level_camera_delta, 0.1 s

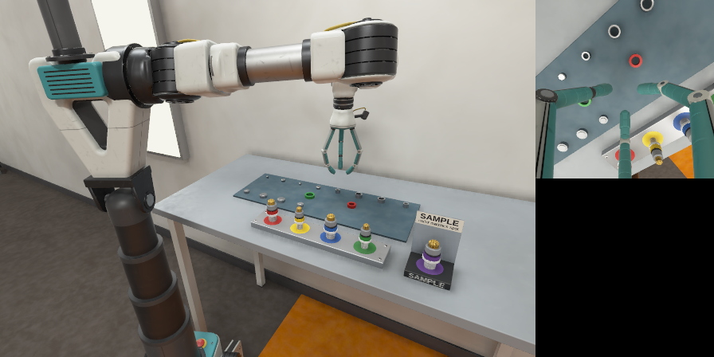R 211 413 918, -1 100 -1, -19 -1 -98, 39, tips 0 -26 199, 22 13 199, -22 13 199. Base. Camera 561, -3 42 91, 100 8 0

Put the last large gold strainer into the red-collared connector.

R536495507501479499501t500500500i500500500m500500500 B500500500
